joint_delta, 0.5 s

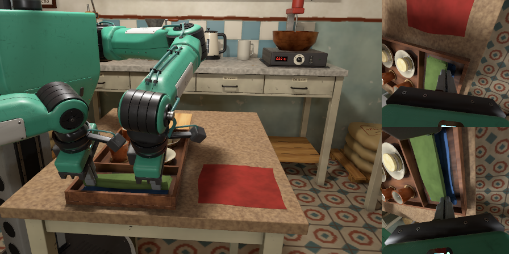R joints 69 58 -77 130 -84 75 -135, 396 -162 41, -18 38 -91, 35 -84 -42, 2. L joints 93 -10 -105 68 104 -101 -81, 531 -105 38, -17 39 -91, 35 -84 -42, 2. Torso joints 534. Base. Camera 855 -581 373, -43 84 -34, 89 46 1

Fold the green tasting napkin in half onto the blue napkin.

R495504498497497498492499 L497495499493497501498498 B500500500
